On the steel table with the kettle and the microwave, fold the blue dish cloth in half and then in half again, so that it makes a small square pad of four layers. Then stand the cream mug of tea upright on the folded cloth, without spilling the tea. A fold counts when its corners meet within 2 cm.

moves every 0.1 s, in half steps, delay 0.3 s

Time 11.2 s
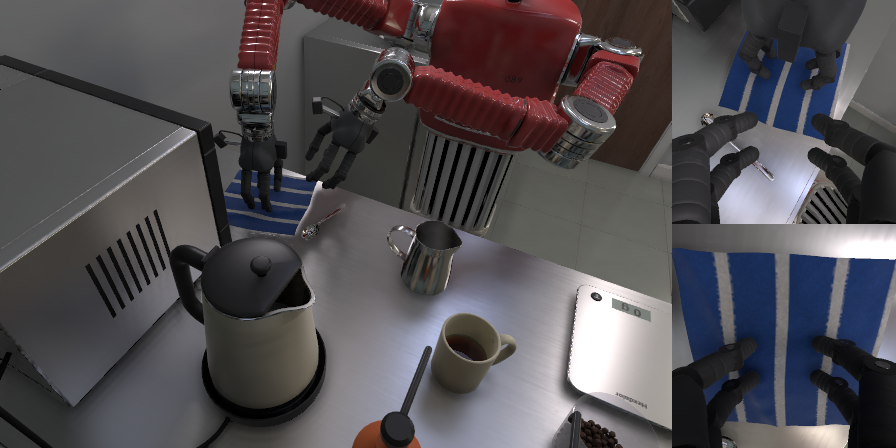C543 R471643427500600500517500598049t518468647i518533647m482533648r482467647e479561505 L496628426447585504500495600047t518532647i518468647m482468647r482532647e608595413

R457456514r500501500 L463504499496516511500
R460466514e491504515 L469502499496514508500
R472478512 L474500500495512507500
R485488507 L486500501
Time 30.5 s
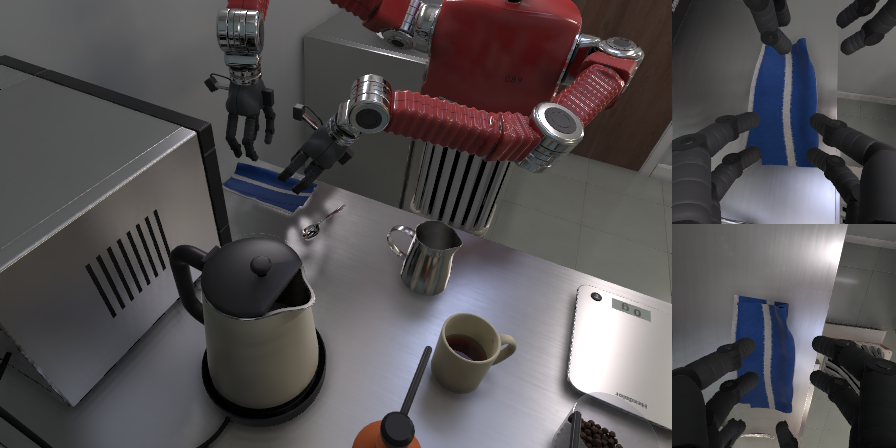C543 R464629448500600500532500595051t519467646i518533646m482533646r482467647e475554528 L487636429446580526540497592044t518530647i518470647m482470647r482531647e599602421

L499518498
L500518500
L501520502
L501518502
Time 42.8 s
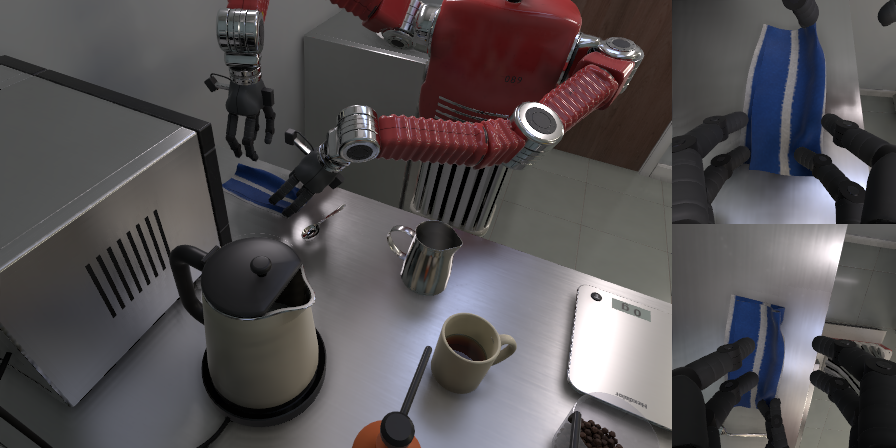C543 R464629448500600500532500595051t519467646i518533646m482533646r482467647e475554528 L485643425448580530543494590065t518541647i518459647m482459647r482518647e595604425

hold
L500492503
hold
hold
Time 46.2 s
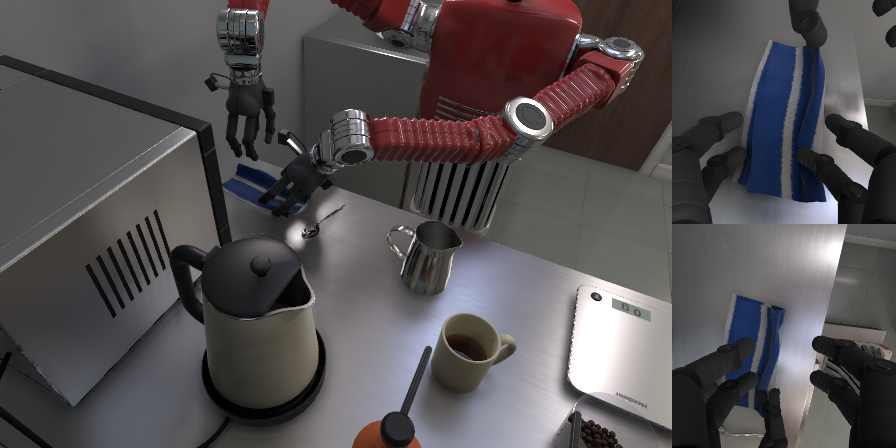C543 R464629448500600500532500595051t519467646i518533646m482533646r482467647e475554528 L480643426444577531543494590073t518545647i518455647m482455646r482520647e592605429

L502508503491500505500
L501508504488500504500
L504506505485500507500
L502504503481500508500r500501502
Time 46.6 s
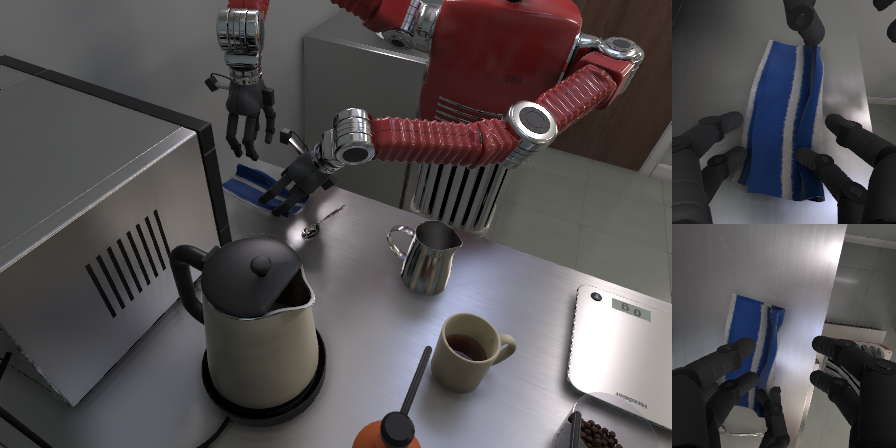C543 R464629448500600500532500595051t519467646i518533646m482533646r482467647e475554528 L480644427442576527543500590073t518545647i518455647m482456647r482520646e595606426

L502504503479500509500r500501501
L504502505479500509500
L502504503487502506500
hold
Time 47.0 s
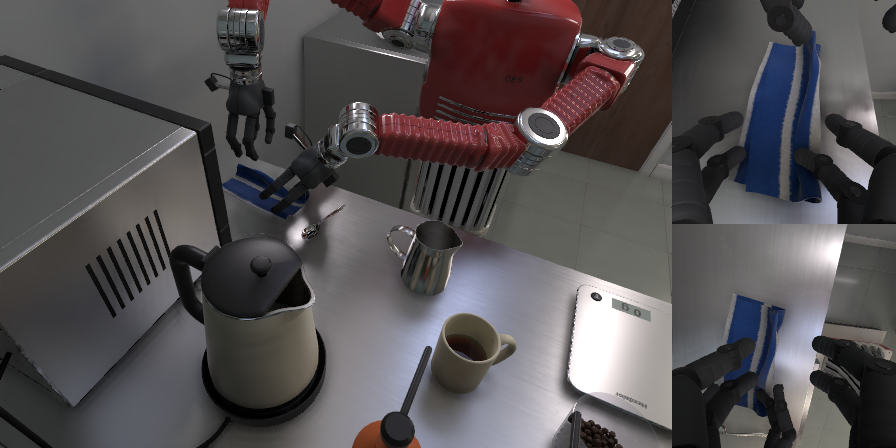C543 R464629448500600500532500595051t519467646i518533646m482533646r482467647e475554528 L481644427437576518542514590073t518545647i518455647m482455647r482518646e599607422

L500504500498500501500
hold
hold
Lm500509500
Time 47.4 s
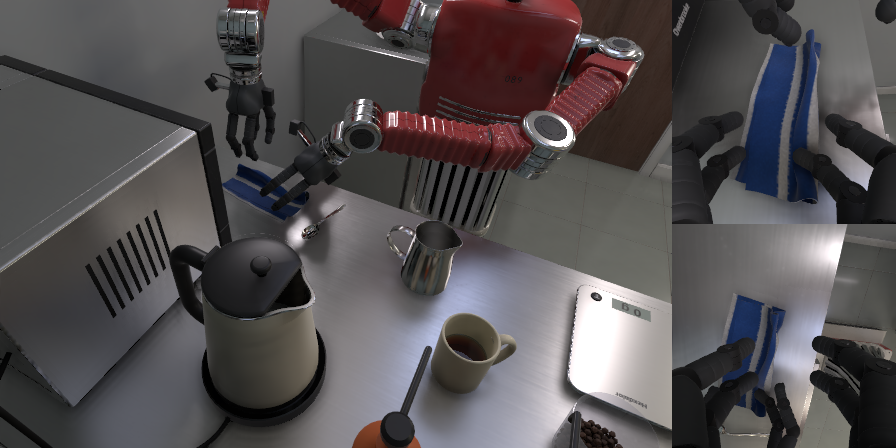C543 R464629448500600500532500595051t519467646i518533646m482533646r482467647e475554528 L481644428435575514542520588073t518545647i518455647m482455647r482517645e601607420

Lm500516501
Lm500516500
Lm500515500
Lm500512499
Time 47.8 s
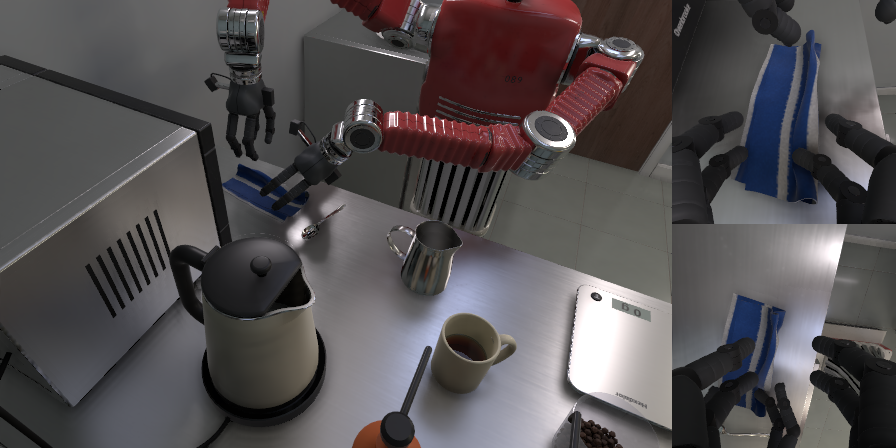C543 R464629448500600500532500595051t519467646i518533646m482533646r482467647e475554528 L481644428435575514542520588073t518545647i518455647m482463647r482516645e601607420

hold
hold
Lm500502500
hold
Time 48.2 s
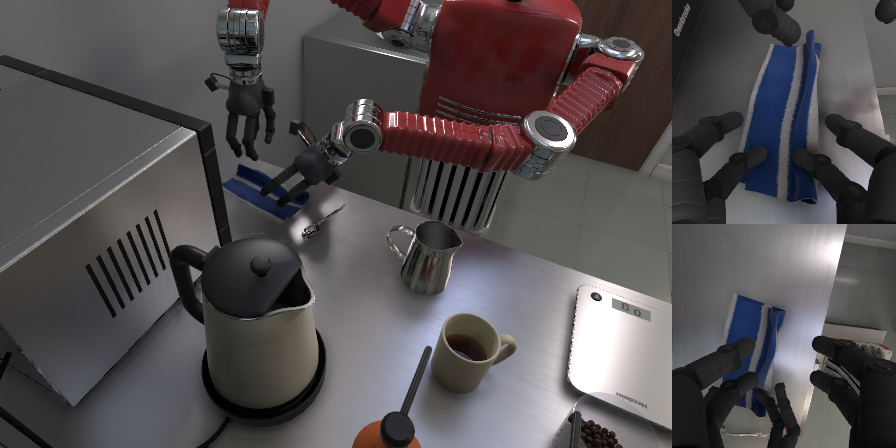C543 R464629448500600500532500595051t519467646i518533646m482533646r482467647e475554528 L481644428435575514542520588073t518545647i518455647m482479647r482516645e601607420

hold
L499506496509500495500
L498508494520500489500
L498510494523500487500
L499512496520500489500
L500510497513500494500
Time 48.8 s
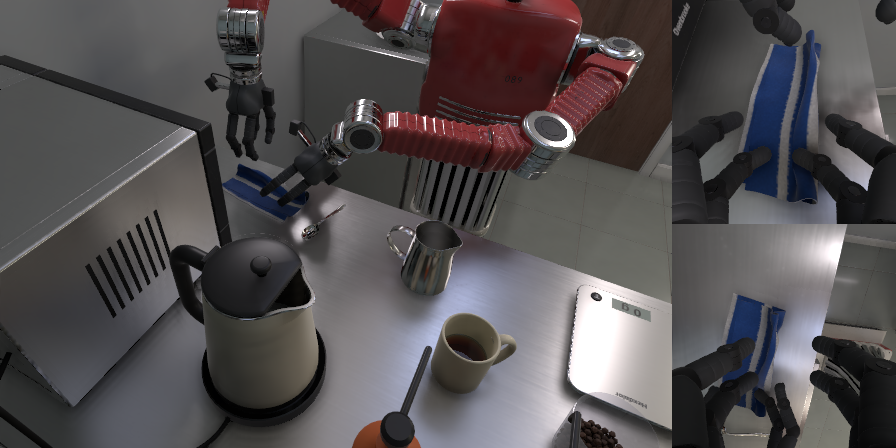C543 R464629448500600500532500595051t519467646i518533646m482533646r482467647e475554528 L481644427437575517543515589073t518545647i518455647m482480647r482516645e599607422

hold
hold
hold
Lm500487500
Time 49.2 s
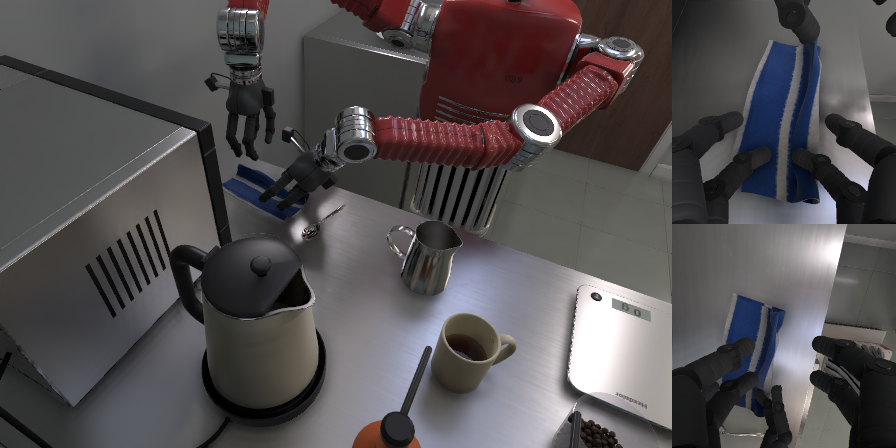C543 R464629448500600500532500595051t519467646i518533646m482533646r482467647e475554528 L480644427441576527543502590073t518545647i518455647m482480646r482516645e596606425

hold
Lm500487500
Lm500485500
Lm500483500
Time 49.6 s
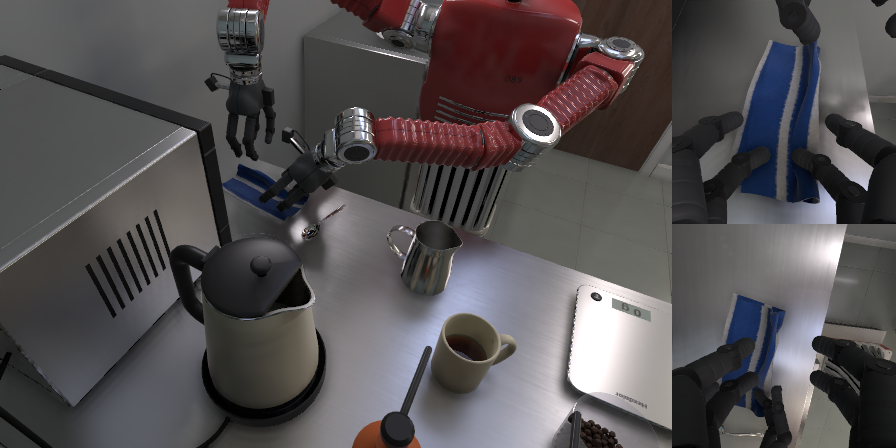C543 R464629448500600500532500595051t519467646i518533646m482533646r482467647e475554528 L480644427441576527543502590073t518545647i518455647m482474645r482515645e596606425

Lm500491501
Lm500497501
Lm500501501
Lm500501502
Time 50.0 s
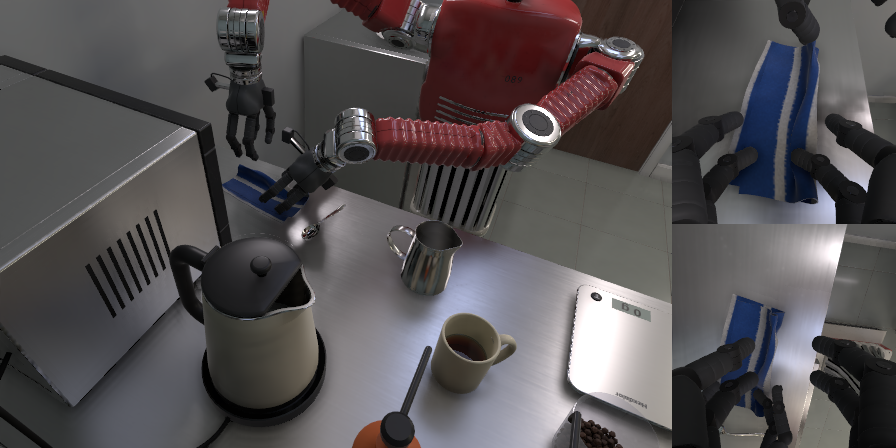C543 R464629448500600500532500595051t519467646i518533646m482533646r482467647e475554528 L480644427441576527543502590073t518545647i518455647m482465646r482515645e596606425

Lm500502502
Lm500502503
hold
L500508503m500500502
L500498503m500499500
L501486502m500497499
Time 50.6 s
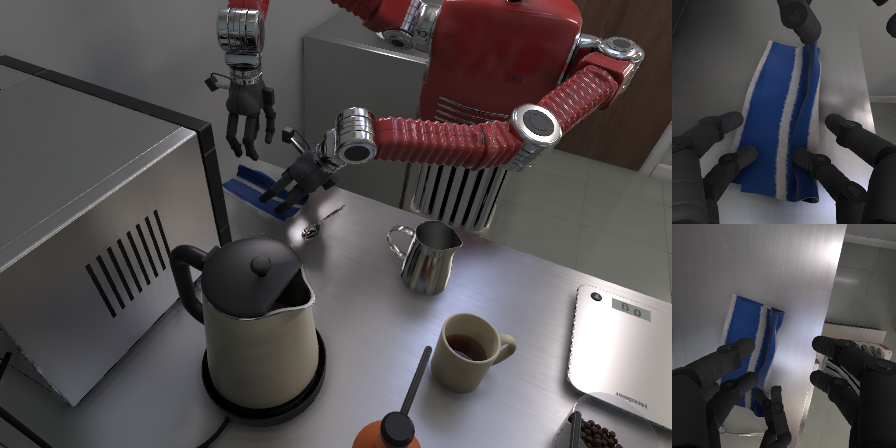C543 R464629448500600500532500595051t519467646i518533646m482533646r482467647e475554528 L481644427441576526543502590073t518545647i518455647m482467648r482517645e596606425

L506472498502500499500m500497498
L513462497m500499499
L516462495
L515468493
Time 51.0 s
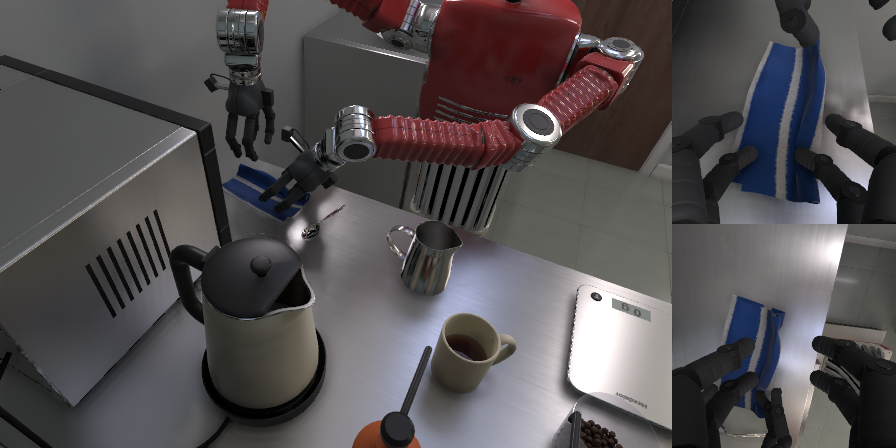C543 R464629448500600500532500595051t519467646i518533646m482533646r482467647e475554528 L481642426442577526543502590073t518545647i518455647m482465647r482519646e596605425

L510480497
hold
hold
hold
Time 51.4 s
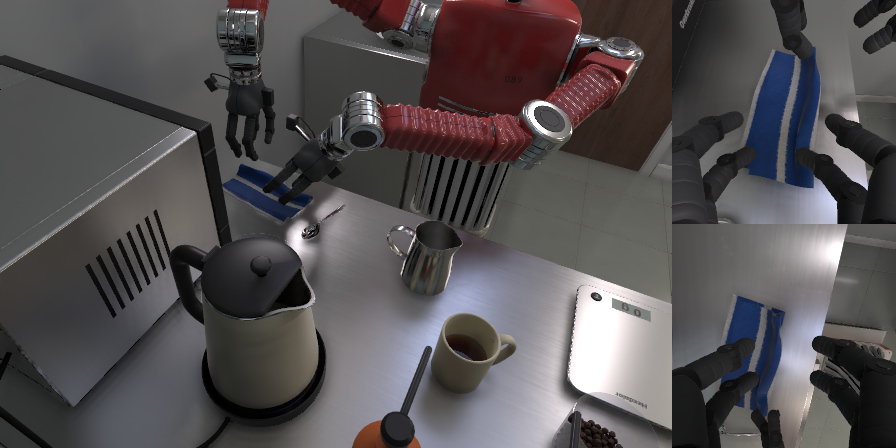C543 R464629448500600500532500595051t519467646i518533646m482533646r482467647e475554528 L484636425442577526543502590073t518545647i518455647m482465646r482519646e598602422

L514504502499506498500
L528508500499512496500
L532514498501514494500
L526516500501512494500
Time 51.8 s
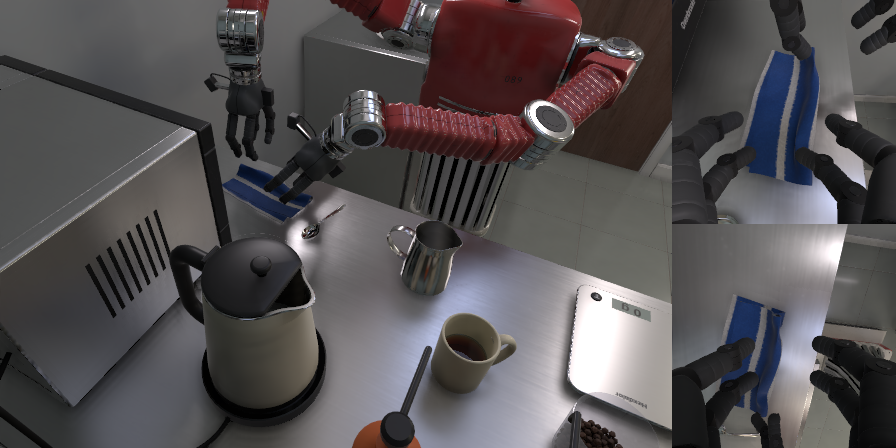C543 R464629448500600500532500595051t519467646i518533646m482533646r482467647e475554528 L485636425442577527544502590073t518545647i518455647m482465646r482519646e599603421

L515516503500508497500
L508516504
L503518500
L502520499
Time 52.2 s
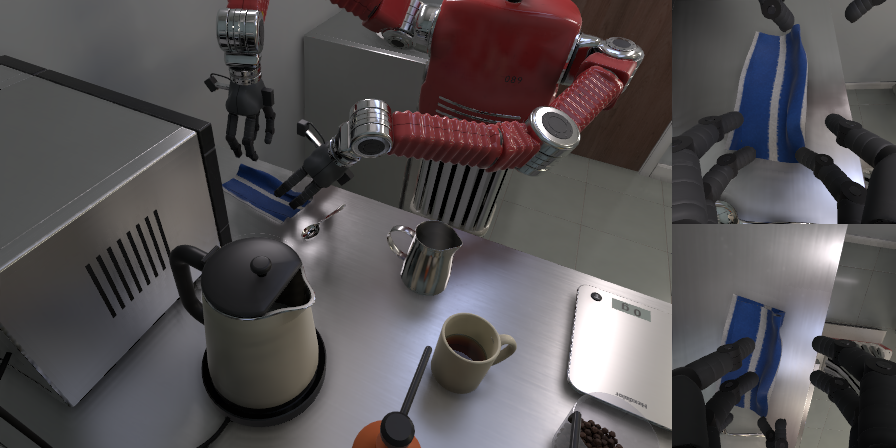C543 R464629448500600500532500595051t519467646i518533646m482533646r482467647e475554528 L490640425447579532552500586073t518545647i518455647m482465646r482519646e601605420

L501518502
L501516502
L501512502
Lm500501501
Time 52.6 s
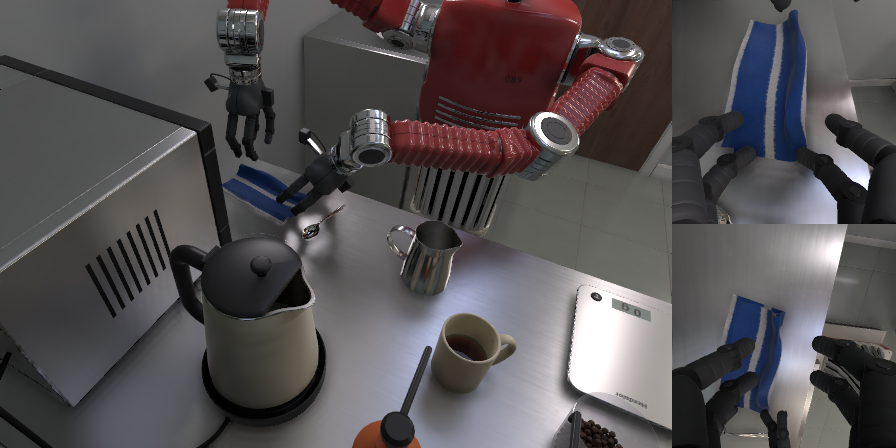C543 R464629448500600500532500595051t519467646i518533646m482533646r482467647e475554528 L490644425447579532552500585073t518545647i518455647m482465646r482519646e602607419

Lm500503501r500502502
Lr500503502
Lm500492501
Lm500480499r500504502
Lm500479500
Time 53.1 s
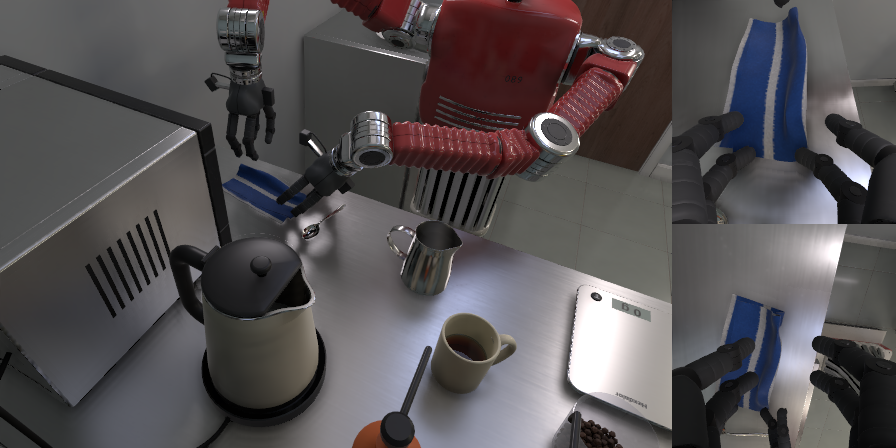C543 R464629448500600500532500595051t519467646i518533646m482533646r482467647e475554528 L490644425447579532552501585073t518545647i518455647m482465647r482519646e602607419

Lm500479499r500506503
Lm500481497r500507503
Lm500491497r500509503
Lm500507500r500510503
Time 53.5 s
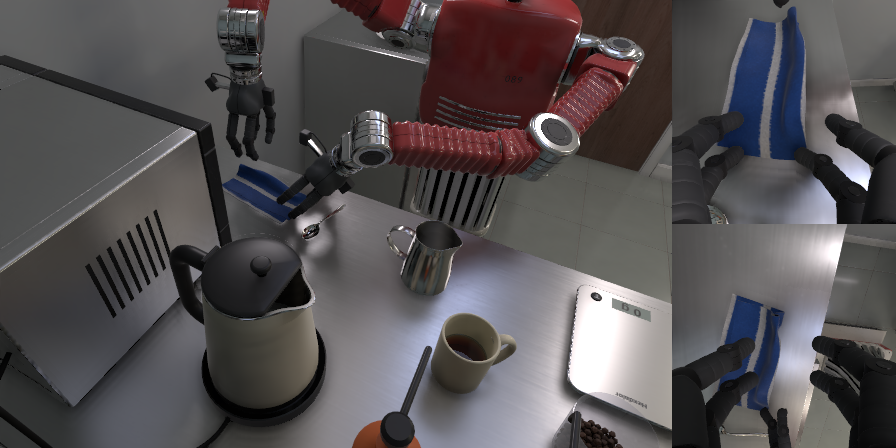C543 R464629448500600500532500595051t519467646i518533646m482533646r482467647e475554528 L490644425447579532552500585073t518545647i518455647m482444646r482518646e602607419

Lm500514502r500511503
Lm500513502r500512503
hold
Lm500506500
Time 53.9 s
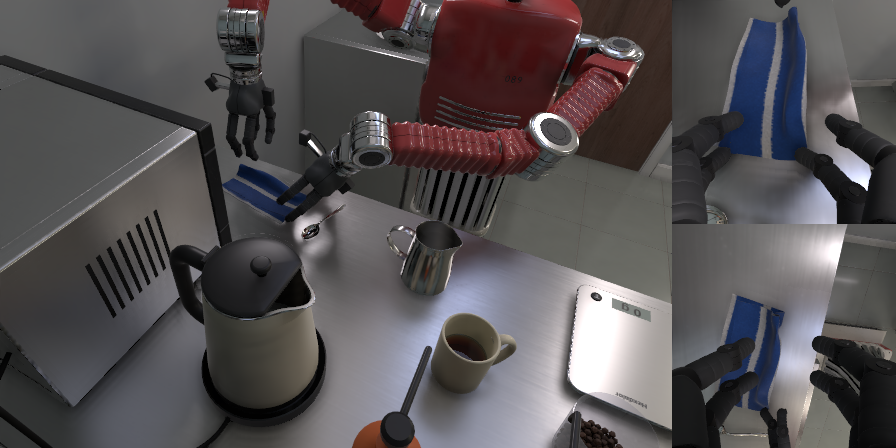C543 R464629448500600500532500595051t519467646i518533646m482533646r482467647e475554528 L490644425447579532552500585073t518545647i518455647m482448646r482519646e601607420

Lm500508500
Lm500508500
Lm500506501
Lm500502501r500510503
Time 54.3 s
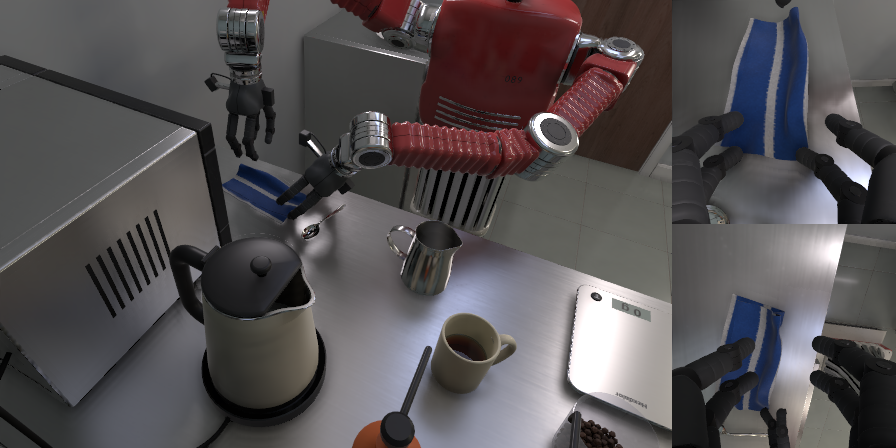C543 R464629448500600500532500595051t519467646i518533646m482533646r482467647e475554528 L490644425447579532552500585073t518545647i518455647m482455646r482520646e601607420

Lm500498501
hold
L506500501
L509486498
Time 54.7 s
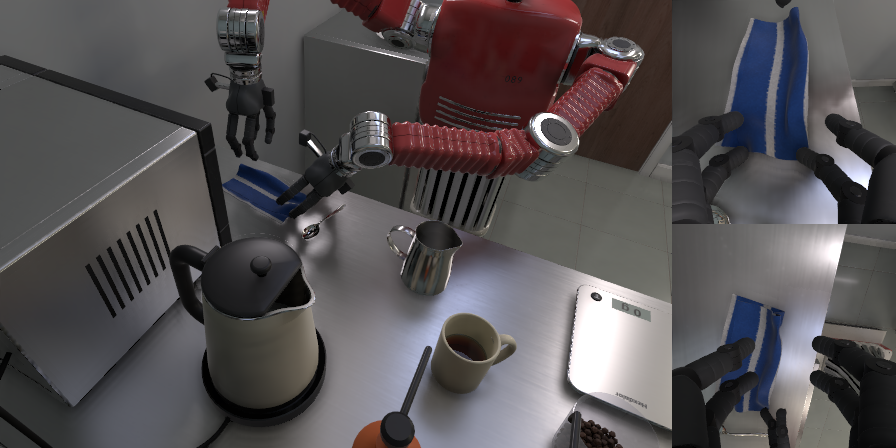C543 R464629448500600500532500595051t519467646i518533646m482533646r482467647e475554528 L490644425447579532552500585073t518545647i518455647m482457647r482520646e602607420

L510472497m500497499r500497499
L512460498
L513458497r500493498
L512464496m500498500
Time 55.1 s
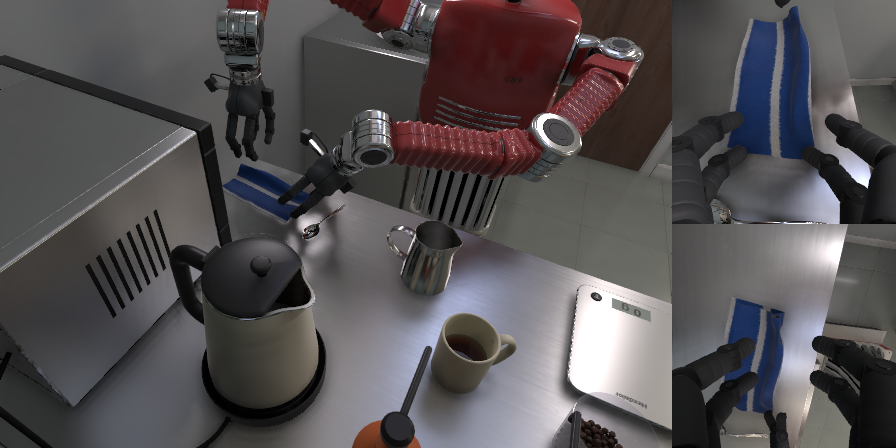C543 R464629448500600500532500595051t519467646i518533646m482533646r482467647e475554528 L492641424448579532552500585073t518545647i518455647m482455647r482523648e603606418

L507476497
L503488500
hold
hold
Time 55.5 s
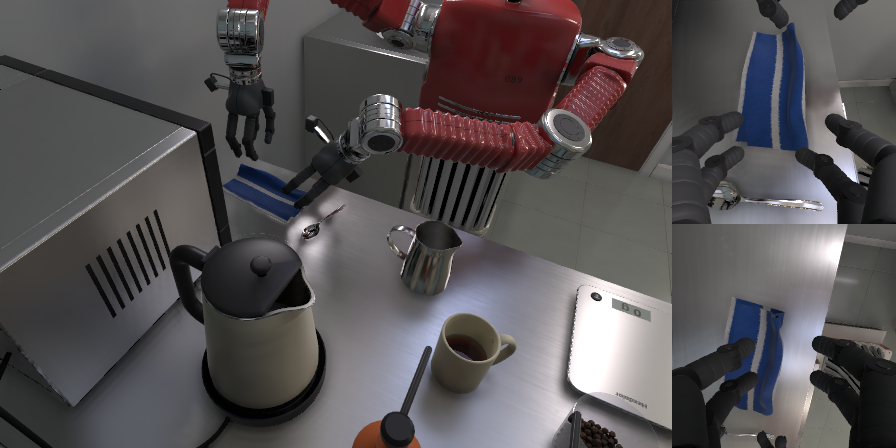C543 R464629448500600500532500595051t519467646i518533646m482533646r482467647e475554528 L494635423447579532552500585073t518545647i518455647m482453646r482519647e605603416

Lt500496500i500504500m500503500r500505500
Lt500477500i500516500m500517500r500515501
Lt500477501i500513502m500513502r500521503
Lt500478500i500512502m500512502r500521502
Lt500485499i500512501m500512501r500521500
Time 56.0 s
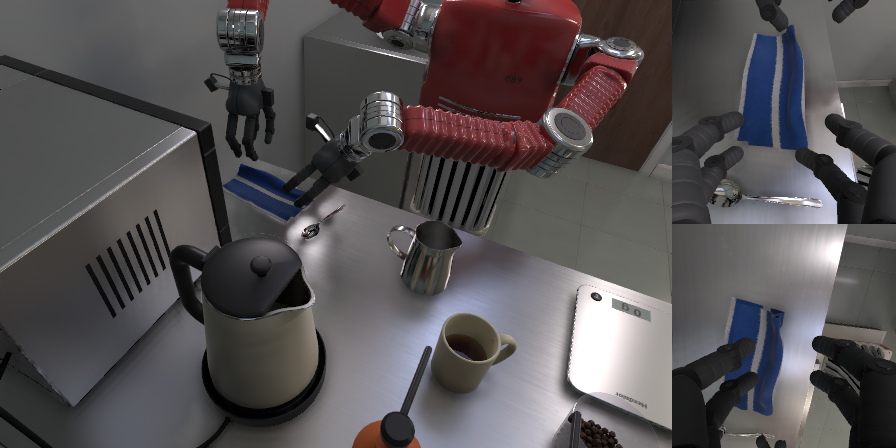C543 R464629448500600500532500595051t519467646i518533646m482533646r482467647e475554528 L494635423447579532552500585060t518537647i518460647m482458647r482525647e604603416

Li500514500m500514500r500519499
Li500515498m500514499r500514499
Li500512498m500514498r500510499
Lr500508500
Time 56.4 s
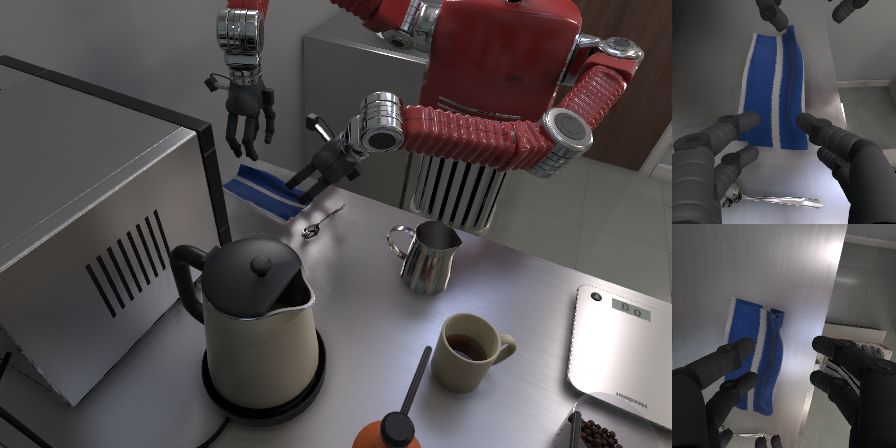C543 R464629448500600500532500595051t519467646i518533646m482533646r482467647e475554528 L494635423447579532552500585023t518514647i518474648m482472648r482548649e604603416

Lm500506499r500507500
Lr500506500
Lr500507499
Rt500501500i500499500m500498500r500502500 L500496500r500507499
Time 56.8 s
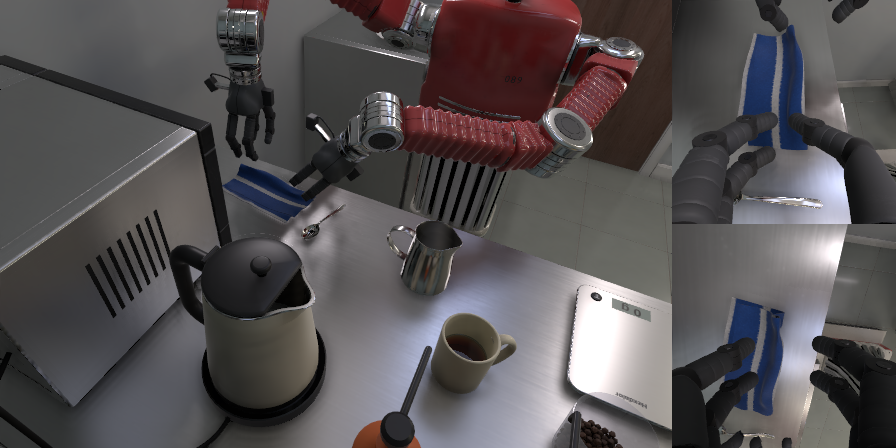C543 R464629448500600500532500595051t519467646i518533646m482533646r482467647e475554528 L494635423447579532552500585007t518511646i518488647m482487647r482563648e604603416

Rt500505500i500495500m500495500r500505500 L496496488500494503500r500506499
L490494475499486506500r500504499
Rt500501500i500498500m500498500r500502500 L483494457501478507500
R503498500t500508498i500487497m500487497r500513497 L479494448500472510500
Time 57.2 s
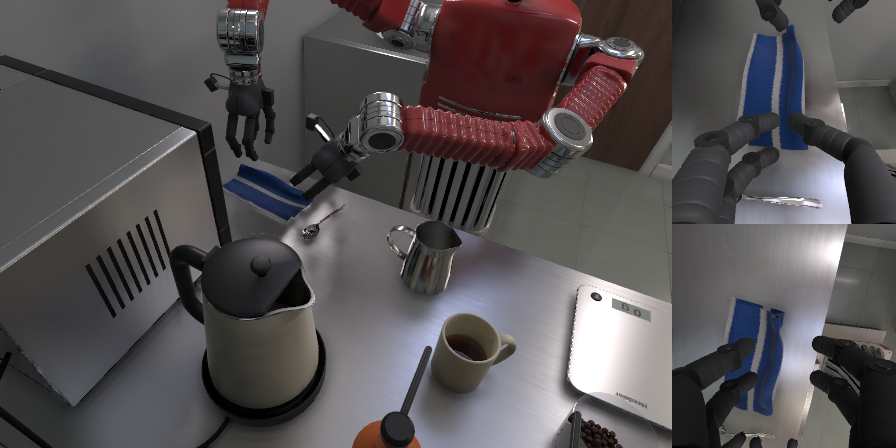C543 R464629448500600500532500595049t519467646i518533646m482532647r482467647e475554528 L493635423447579532552500586006t518511646i518488646m482488647r482571647e604603416

R513500494496506501500t500501500i500499500m500499500r500501500 L474494442499468511500
R526504487493512503500t500505499i500492498m500493498r500508498 L474494439499468511500
R537508478491518505500t500497501i500505501m500505501r500495501 L474492439499468511500
R546512471489522506500i500504501e507492487 L477494442500468510500
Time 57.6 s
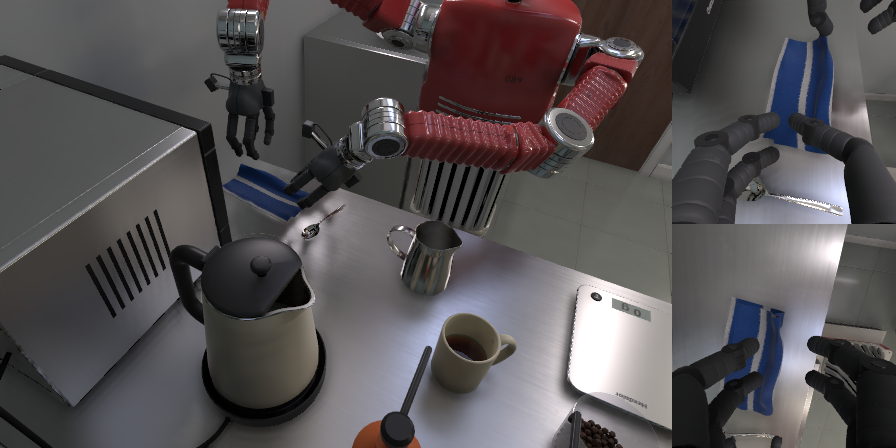C543 R464629447500600500532500595033t519474645i518524645m482523645r482476645e475554528 L489634413438575522536502593006t518511646i518488646m482488647r482574647e605603416

R552512469487524506500 L478504451500474510500
R552512469487522506500 L480514459499480508500
R547512473489518506500 L483526475498488504500
R543514473491514505500e507498477 L486534486
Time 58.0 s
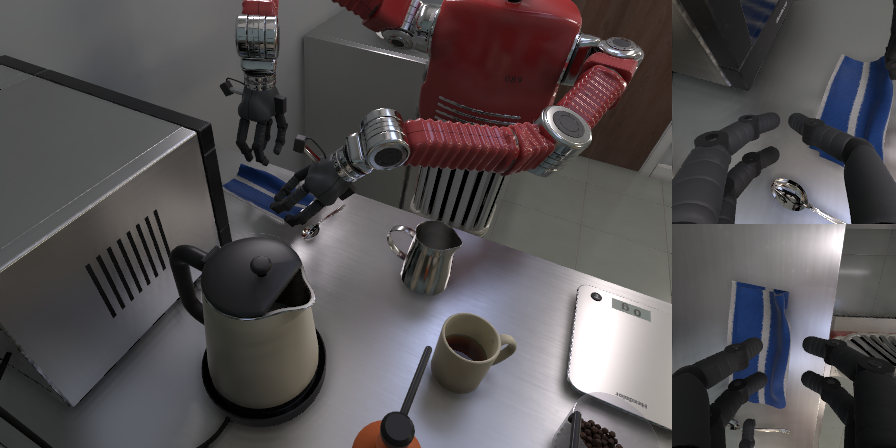C543 R474632441495600492547510588039t519472646i518527646m482527646r482473646e477552525 L482634398428570506512504599006t518511646i518488646m482488647r482574647e603602418

R538514477494510502500e497514480 L491532495
R531512481497506500500e491524482 L496522498
R527510483e492524481 L500518500
R523510487e498514481 L501516502
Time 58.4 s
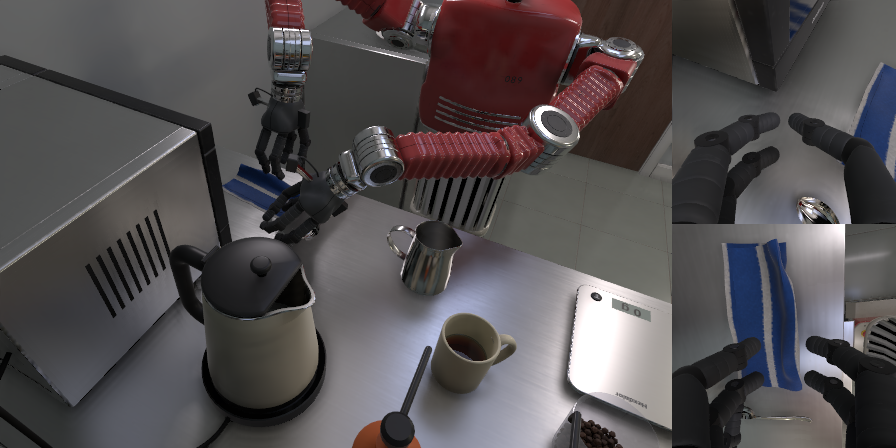C543 R483636435490599486556517581040t519472646i518528646m482527646r482472646e479551520 L479641394427568502506504600006t518511646i518488646m482488647r482574647e599605421

R514506492e500506487 L501508502
L501504502500500500500
Lr500499500
Lr500498501
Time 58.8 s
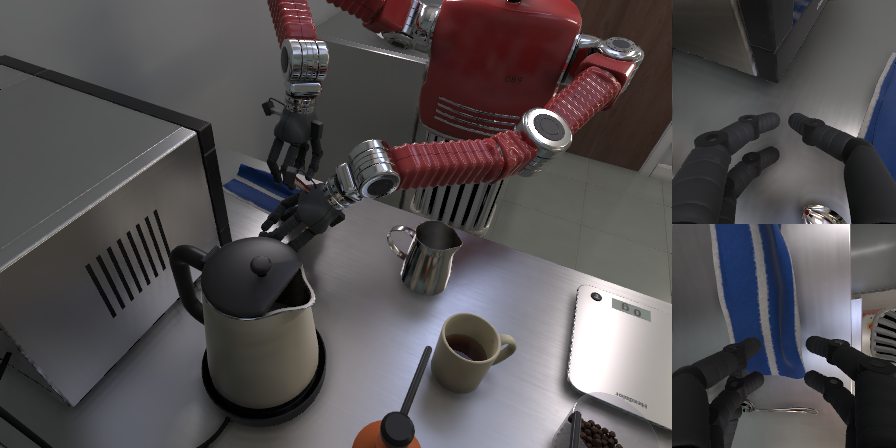C543 R487638432490599486557517581040t519472646i518528646m482527646r482472646e478554516 L479644394427568502506504600006t518511646i518488646m482488647r482574646e599606422

R501500502
R502510503 Lr500497502
R502522506 Lr500496502
R501524504
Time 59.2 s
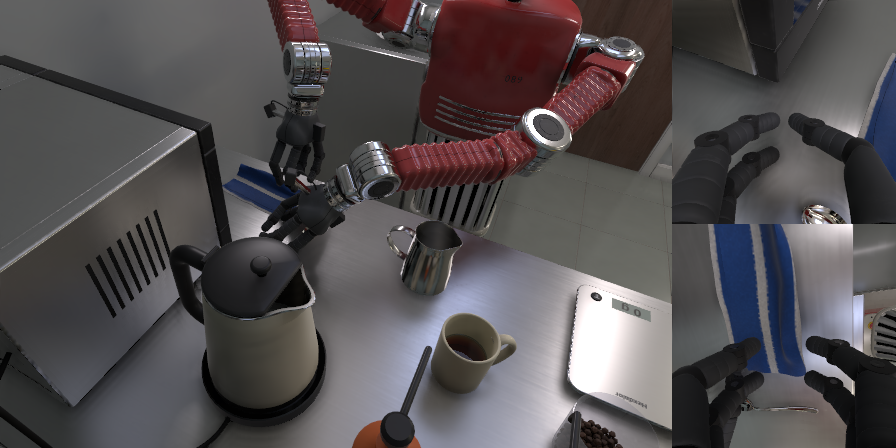C543 R487638431490599486557517581040t519472646i518528646m482527646r482472646e478554516 L479644394427568502506503600006t518511646i518488646m482488647r482575646e599606422

R500520503
R501516502 Lr500496501
R501512502
R501506502 Lr500496500
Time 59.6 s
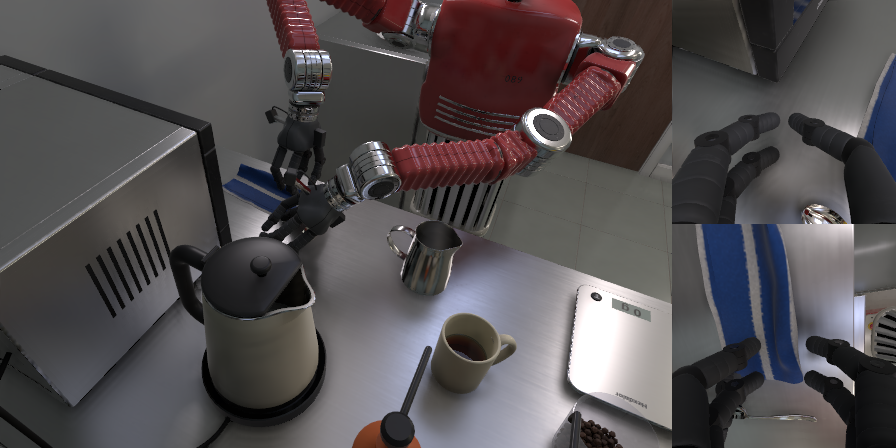C543 R488643432490599486557517581040t519472646i518528646m482527646r482472646e478556515 L479644394427568502506503600006t518511646i518488646m482488647r482574647e599606422

hold
hold
Lr500497502
Rt500501500i500499500m500499500r500501500 Lr500496503
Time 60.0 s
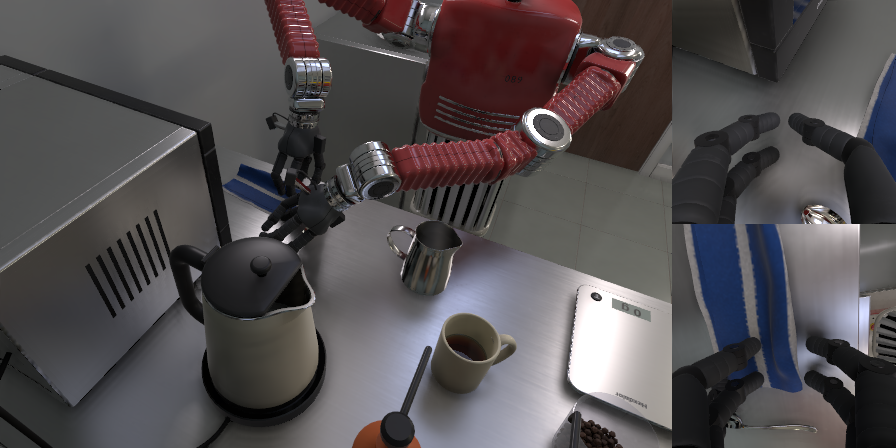C543 R488645432490599486557517581040t519472646i518528646m482527646r482472646e477556515 L479644394427568502506503600006t518511646i518488646m482488647r482574646e599606422

R500498500t500505500i500495500m500496500r500504500 Lr500493504
R497498500 Lr500493504
R499498498t500505500i500495500m500496500r500504500 Lr500494503
R499498498t500505500i500495500m500496500r500504500 Lr500496502
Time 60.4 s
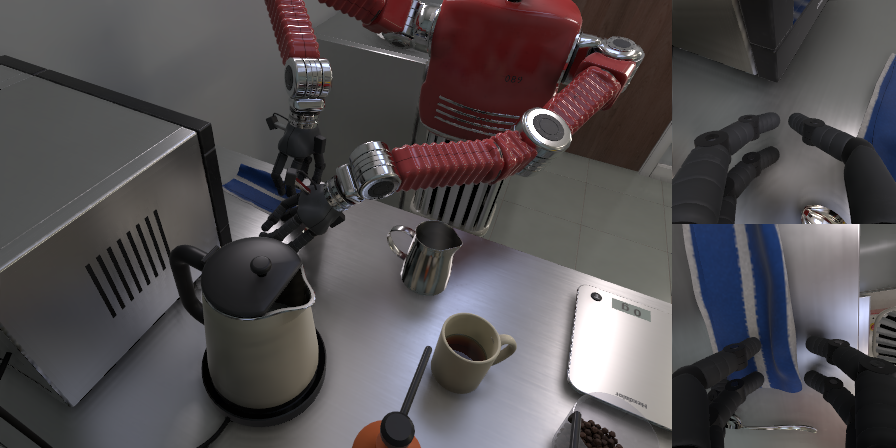C543 R488645432490599486557517581036t519474646i518526646m482526646r482473646e477556515 L479644394427568502506503600006t518511646i518488646m482488647r482574647e599606422

R499498498t500504500i500496500m500496500r500504500 Lr500497501
R499498498t500504500i500495500m500496500r500504500 Lr500499499
R499498498t500504500i500496500m500496500r500504500 Lr500504497
R499498498t500504500i500496500m500496500r500504500 Lr500505496
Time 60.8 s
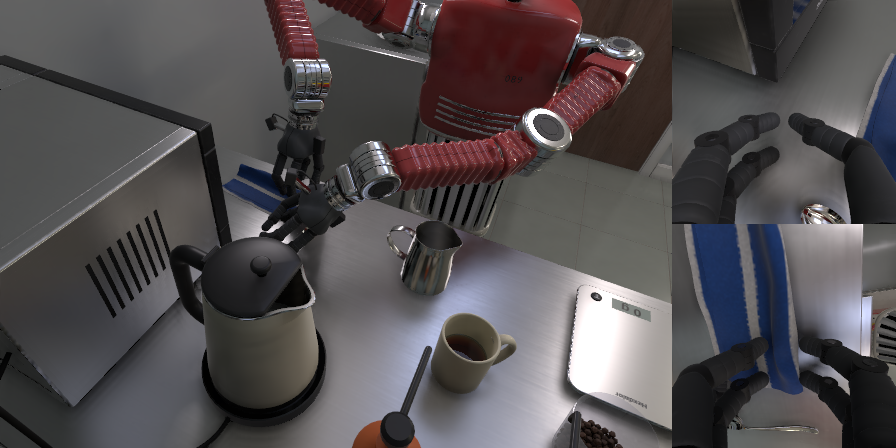C543 R487646431490599486557517581023t519481646i518520646m482521646r482479646e477556514 L479644394427568503506503600006t518511646i518488646m482488647r482573648e599606422

R499498498t500504500i500495500m500496500r500504500 Lr500503497
R499498498t500504500m500496500r500504500 Lr500500499
Rt500504500i500495500m500496500r500504500 Lr500498502
R499498498t500504500i500495500m500496500r500504500 Lm500501500r500497502
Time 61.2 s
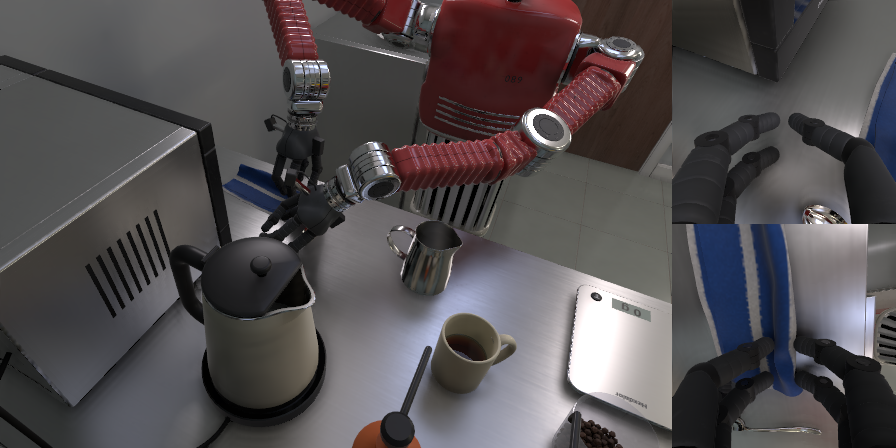C543 R487646431490599486557517581012t519486646i518515646m482516646r482484646e478557514 L479644394427568502506504600006t518511646i518488646m482488646r482577644e599606422

Rt500504500i500495500m500496500r500504500 Lr500496503
R499498498t500504500i500495500m500496500r500504500 Lr500493504
Rt500505500i500495500m500496500r500504500 Lr500492505
R499498498t500505500i500494500m500496500r500504500 Lr500491505
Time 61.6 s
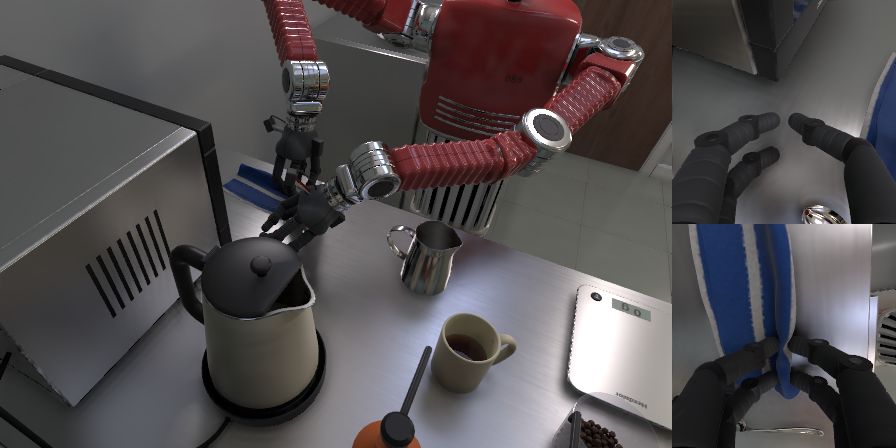C543 R487646430490599486557517581003t519491646i518510647m482511646r482488646e478557513 L479644394427568502506504600006t518511646i518488646m482489646r482577645e599606422

Rt500505500i500493499m500496500r500505500 Lm500499500r500489505
Ri500497499m500495500r500505500 Lr500489503
Rt500502499m500495500r500506500 Lr500498500
Rm500494499r500507499 Lr500506496
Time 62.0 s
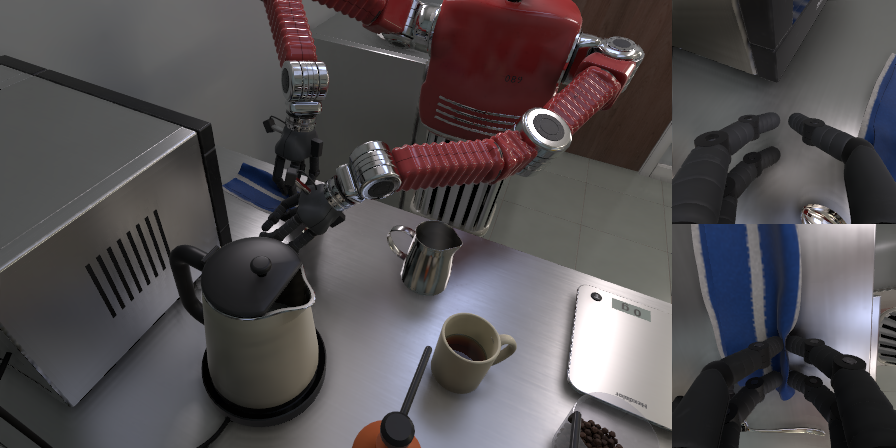C543 R487646430490599486557517581000t519492648i518509648m482508647r482491647e478557513 L479644394427568503506503600006t518511646i518488646m482489646r482574648e599606422

Rm500492499r500508499 Lr500507495
Rt500514493i500480490m500482490r500519490 Lr500507495
Rt500527484i500463476m500464475r500536475 Lr500503497
R498498501t500537474i500451459m500452458r500549457 Lm500501500r500498501
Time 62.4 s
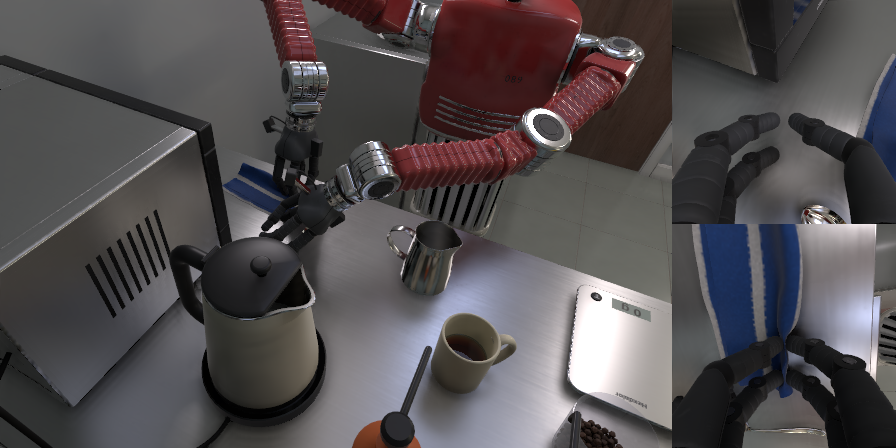C543 R486646430490599486557517581000t519493648i518509648m482508649r482492649e478557513 L479644394427568502506503600006t518511646i518488646m482488646r482577645e599606422

R497490500t500537473i500451458m500452458 Lm500501501r500496503
R499484498 Lr500495503
R499480496 Lr500496503
R496480495 Lr500496502
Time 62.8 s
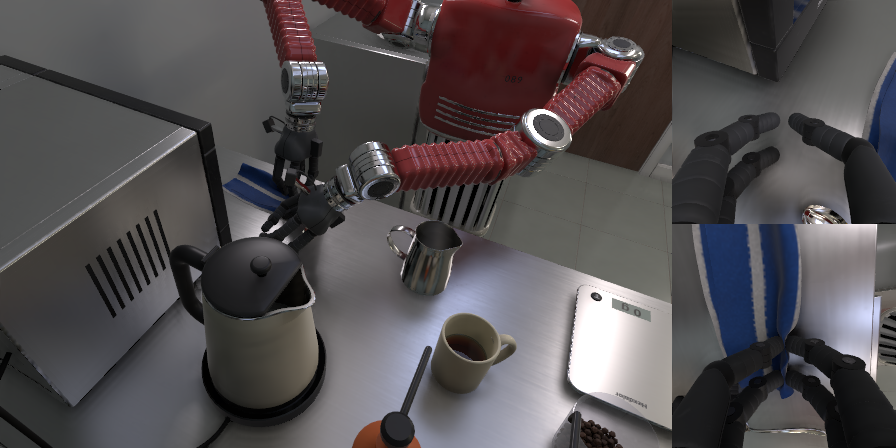C543 R486645430491599486557517581000t518494647i518508647m482507647r482493648e478557513 L479644394427568502506504600006t518511646i518488646m482489646r482579644e599606422

R494484492
R493488491 Lm500499500
R491490489 Lm500499499
R491490489
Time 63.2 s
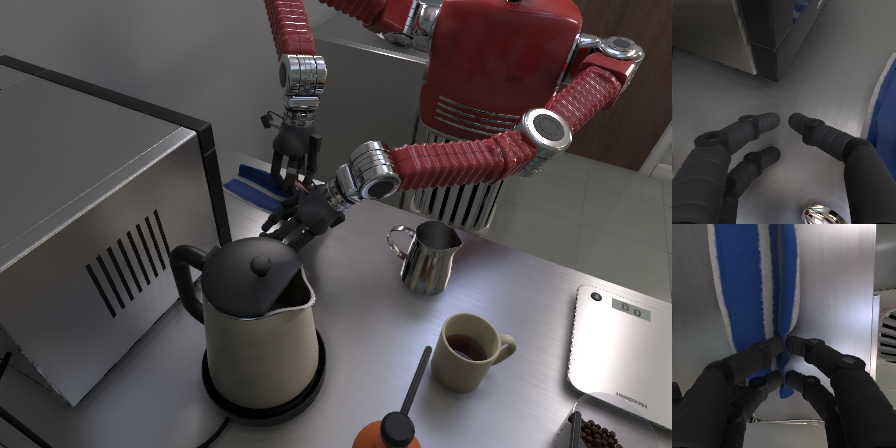C543 R485642428490599486557517581000t518494647i518508647m482507647r482493648e478556513 L479644394427568502506504600006t518511646i518488646m482489647r482577645e599606422

R494494492 Lm500499499r500495503
Lr500492504
Lr500490505
Lm500500501r500488505
